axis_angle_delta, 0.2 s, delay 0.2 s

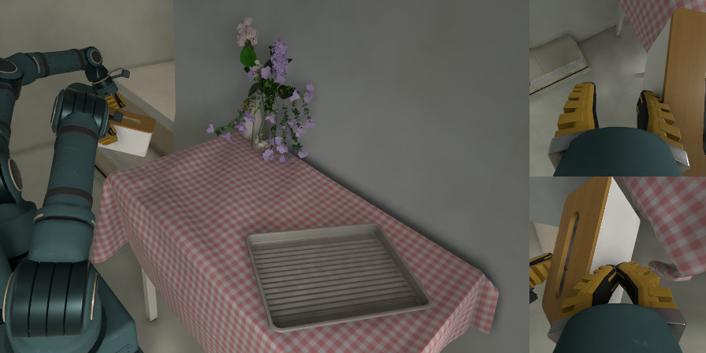R 448 457 104, 60 24 -76, -31 -80 -50, 0. L 556 618 104, 32 -27 -91, -56 -83 5, 55. Camera -12 -640 779, 61 55 -57, 72 -69 11

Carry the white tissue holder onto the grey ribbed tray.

right position: 0.7 0.9 0.4; rotation: 0.54 -0.46 0.70 0.7; gripper: 0.0
left position: -0.2 -1.2 -0.1; rotation: -0.54 0.47 -0.70 0.8; gripper: 7.2
